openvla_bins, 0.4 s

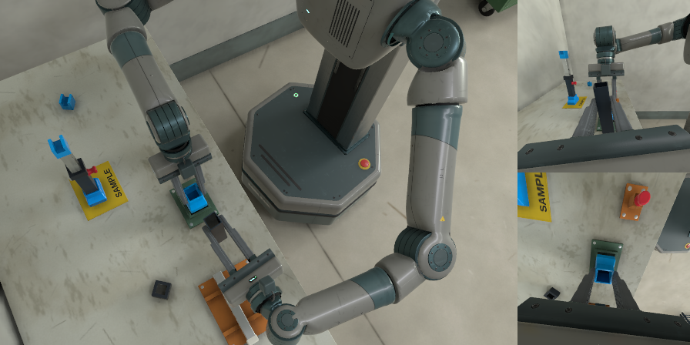R -162 51 1146, 8 58 81, 86 -45 24, 39. L -94 118 1019, -56 -69 45, 82 -55 19, 30. Base. Camera 1914, 6 -39 -92

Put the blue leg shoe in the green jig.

128 128 128 128 128 128 58 127 124 127 121 123 143 39 128 128 128
